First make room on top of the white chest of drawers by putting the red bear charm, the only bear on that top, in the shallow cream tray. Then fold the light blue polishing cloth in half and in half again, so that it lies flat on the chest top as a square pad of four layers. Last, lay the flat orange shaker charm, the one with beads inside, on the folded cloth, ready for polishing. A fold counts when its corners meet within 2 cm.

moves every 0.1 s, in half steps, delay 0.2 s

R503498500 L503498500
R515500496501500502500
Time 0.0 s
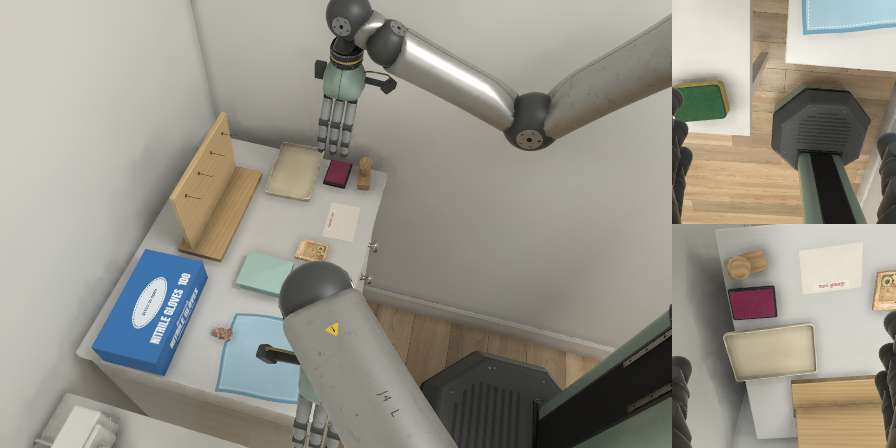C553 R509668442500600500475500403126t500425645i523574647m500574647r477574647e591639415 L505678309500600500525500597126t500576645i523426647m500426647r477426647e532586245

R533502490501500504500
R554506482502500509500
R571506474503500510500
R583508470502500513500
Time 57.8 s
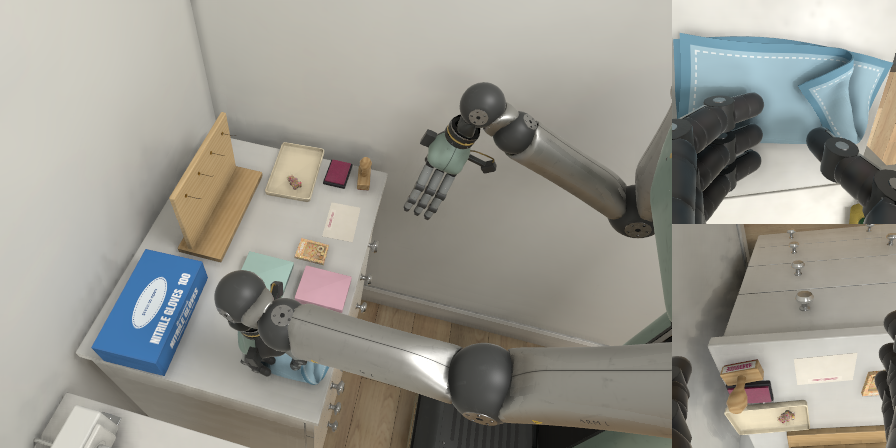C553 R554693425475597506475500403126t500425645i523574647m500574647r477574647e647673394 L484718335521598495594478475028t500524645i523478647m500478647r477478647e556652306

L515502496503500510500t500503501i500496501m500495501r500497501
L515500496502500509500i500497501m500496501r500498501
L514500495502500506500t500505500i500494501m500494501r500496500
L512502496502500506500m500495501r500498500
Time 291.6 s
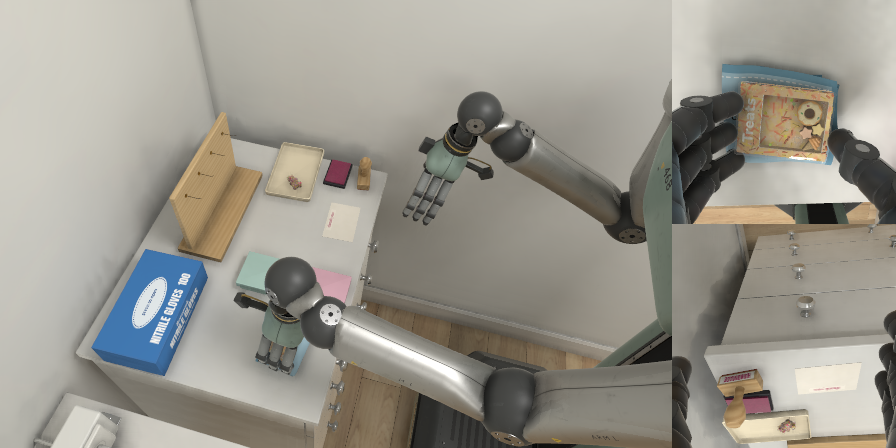C553 R554698425475597506475500403126t500425645i523574647m500574647r477574647e647678394 L486716344493600501537502593062t500540645i523465646m500460647r477465647e569667303

Lt500494499i500502501m500506499r500502500
hold
hold
L503498500
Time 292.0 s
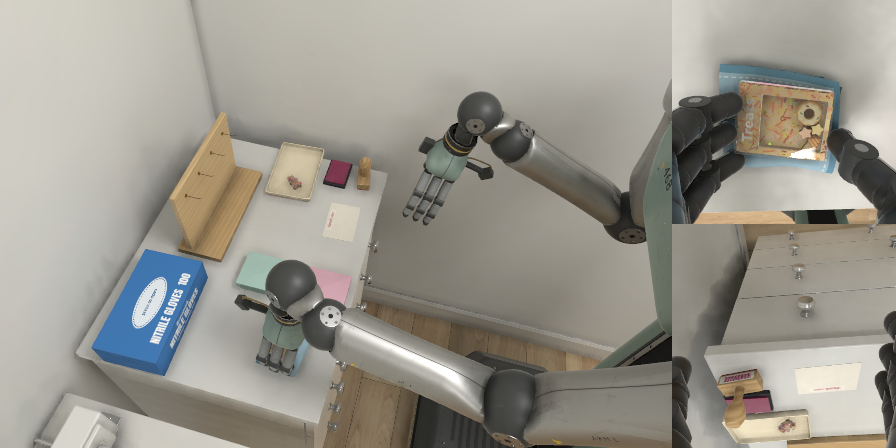C553 R554698425475597506475500403126t500425645i523574647m500574647r477574647e647678394 L486718344493600501537502593062t500539645i523464646m500460647r477465647e569667302

L504496502m500504500
Lt500498500i500501500m500502500r500499500
Lt500501500i500500499m500501500r500498500
L503496500t500505500i500496500m500497500r500493500
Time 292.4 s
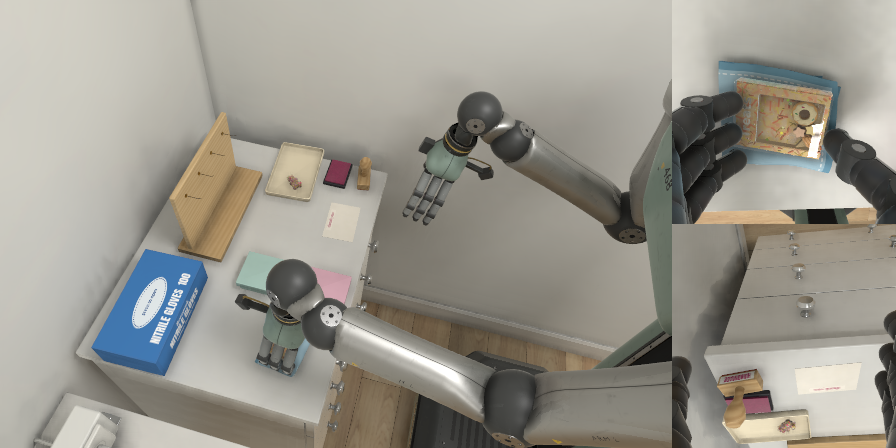C553 R554698425475597506475500403126t500425645i523574647m500574647r477574647e647678394 L486718344493600501537502593056t500537645i523464647m500463646r477466647e569667302

L501494502t500502500i500499500m500499500r500497500
L500488500t500505500i500496500m500496500r500495500
L502478499t500502500i500499500m500499500r500499500
L502470499t500505500i500495500m500496500r500495500
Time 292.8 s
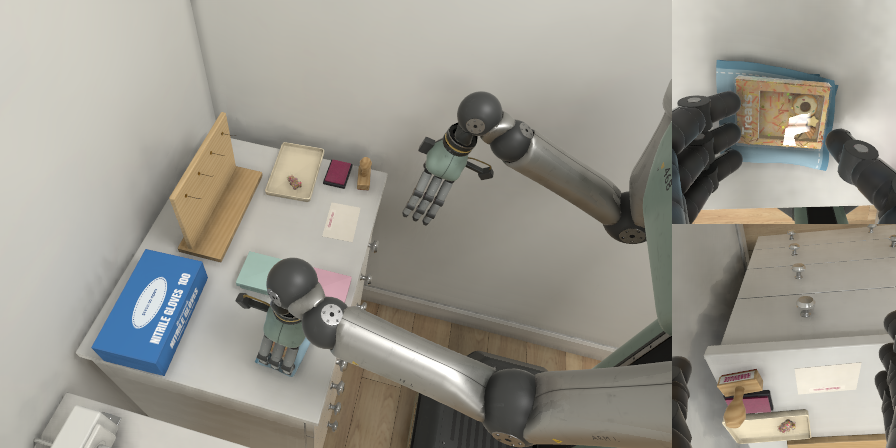C553 R554698425475597506475500403126t500425645i523574647m500574647r477574647e647678394 L486717344493600501537502593059t500539645i523462647m500462646r477462647e569667303

L503466498t500501500i500499500m500499500r500498500e494492515
L500462497t500504500i500495500m500496500r500495500
L500464497t500507500i500493500m500493500r500493500
L502476499m500493500
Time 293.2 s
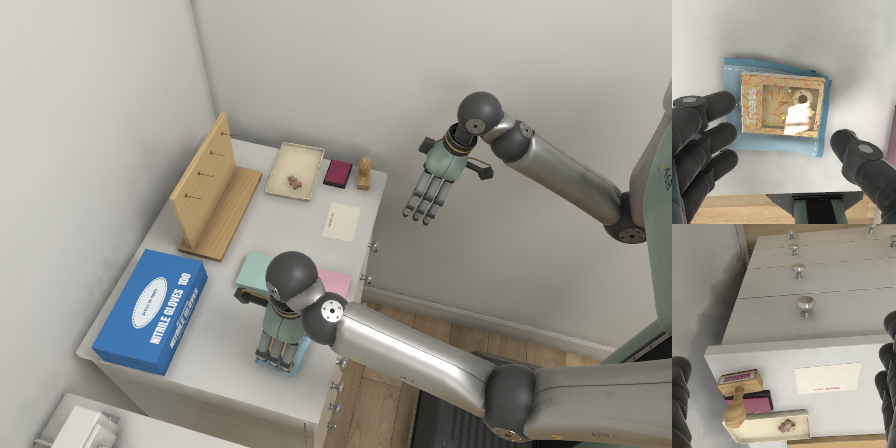C553 R554698425475597506475500403126t500425645i523574647m500574647r477574647e647678394 L486711344493600501537502593065t500542645i523459647m500459647r477459647e569666305

hold
Lt500503500
hold
L503496498i500499500m500499500r500499500
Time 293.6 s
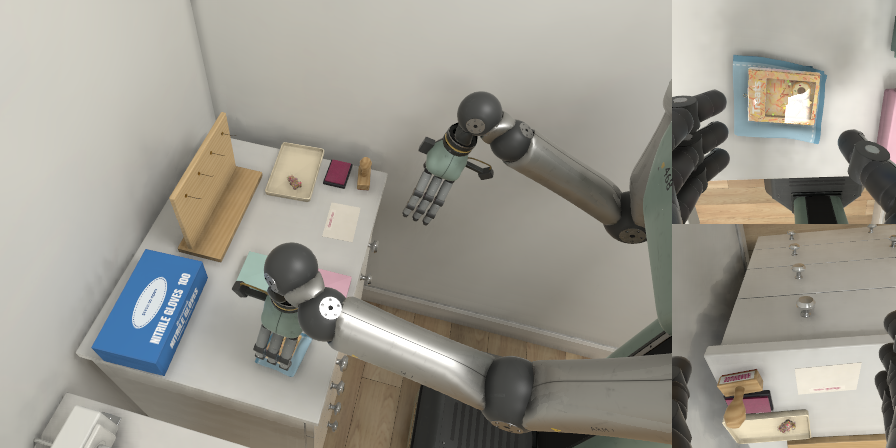C553 R554698425475597506475500403126t500425645i523574647m500574647r477574647e647678394 L486707344493600501537502593078t500548645i523453647m500453647r477453647e569666307

L518486494501500504500t500501500
L536476488503500510500t500501500i500499500m500499500r500499500
L554464485504500515500t500502500i500499500m500499500r500499500
L566456481504498515500i500498500
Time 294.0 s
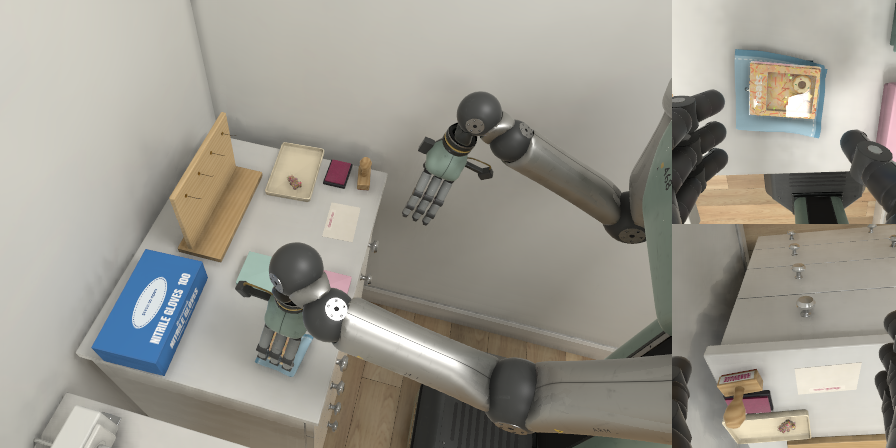C553 R554698426475597506475500403126t500425645i523574647m500574647r477574647e647678394 L489705343491600501537502593079t500549645i523452647m500452647r477452647e571667306

L566456478505500516500t500502500m500498500r500498500
L562458479505500516500
L548466481503500510500m500499500r500499500
L532478486502500506500
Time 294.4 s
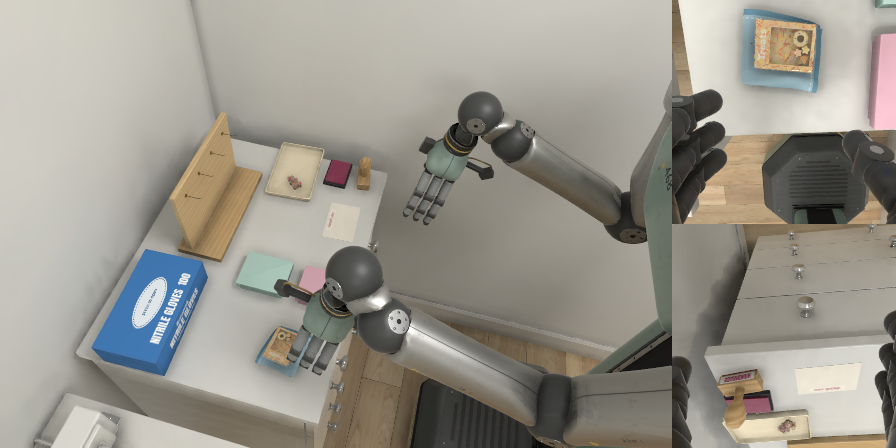C553 R554698425475597506475500403126t500425645i523574647m500574647r477574647e647678394 L502696339478597505536503593082t500551645i523451647m500451647r477451647e586673304

L517488492501500504500
hold
hold
hold
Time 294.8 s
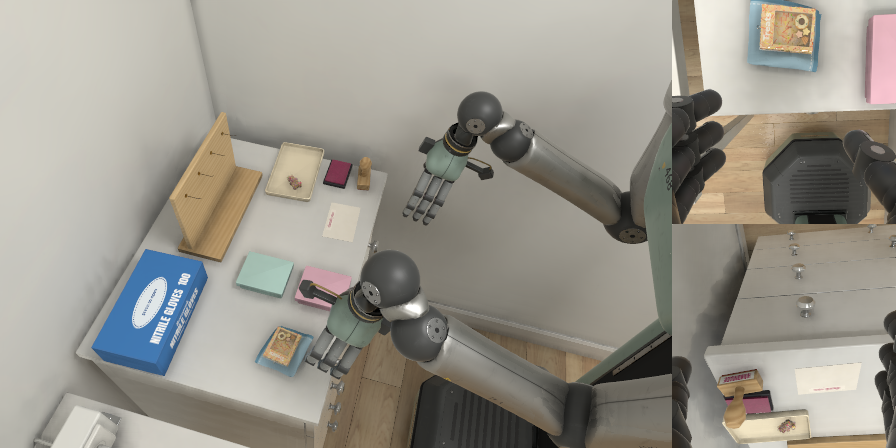C553 R554698425475597506475500403126t500425645i523574647m500574647r477574647e647678394 L508691337473596506536504593083t500551645i523451647m500451647r477451647e595675301

hold
hold
hold
hold
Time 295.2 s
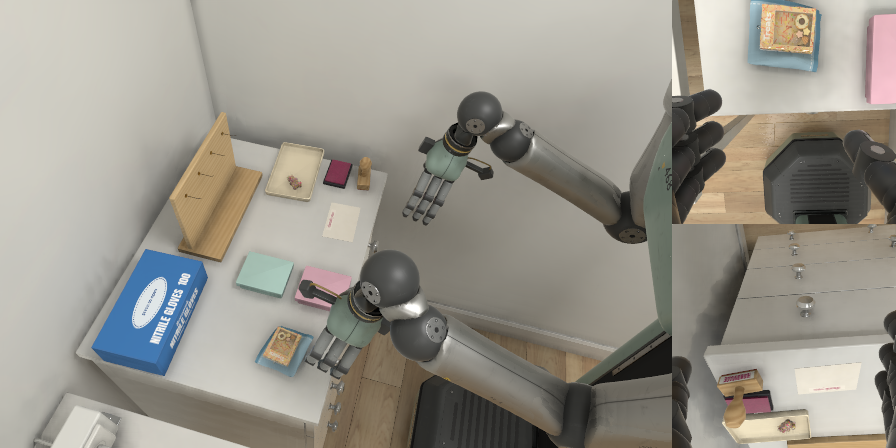C553 R554698425475597506475500403126t500425645i523574647m500574647r477574647e647678394 L508691337473596506536504593083t500551645i523451647m500451647r477451647e595675301

hold
hold
hold
hold
